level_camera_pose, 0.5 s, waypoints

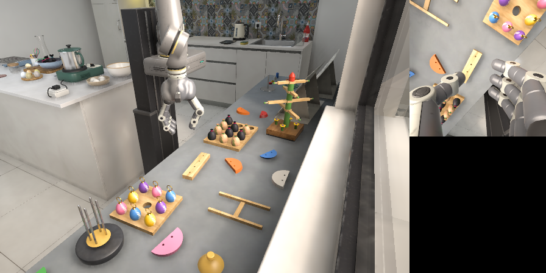R -94 398 830, 1 100 5, -100 1 -1, 45, tips 0 -35 176, 30 33 178, 0 33 178, -30 34 178. Base. Camera 1451, -2 48 88, 100 3 0
R476599458501600505400501499045t500500500i500500500m500500500r500500500 B500500500

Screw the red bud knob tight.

R512581483500600502407501463046
